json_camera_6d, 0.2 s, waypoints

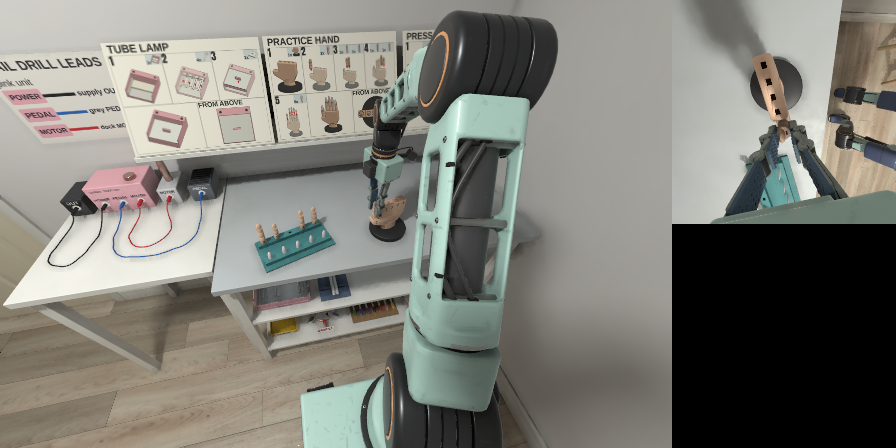R 122 -56 781, 0 69 72, 48 63 -61, 20. Camera 662, 0 -69 -72
{"arm": {"position": [0.122, -0.056, 0.781], "rotation": [0.875, -0.347, 0.336, 0.483, 0.633, -0.605], "gripper": 0.020}}

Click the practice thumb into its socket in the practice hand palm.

{"arm": {"position": [0.122, -0.051, 0.786], "rotation": [0.879, -0.340, 0.334, 0.477, 0.632, -0.610], "gripper": 0.000}}
